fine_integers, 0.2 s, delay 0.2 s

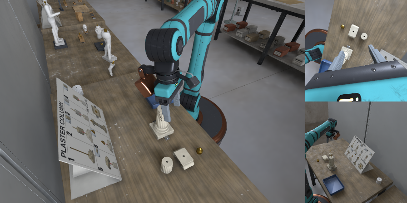R 563 206 293, -5 20 -98, 96 29 1, 73. Camera 913 439 717, -54 -50 -68, -69 72 2
56296,20578,29273,-17755,-23875,-2007,7308

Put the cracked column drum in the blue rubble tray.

51750,15085,31034,-19815,-21010,-3530,7308
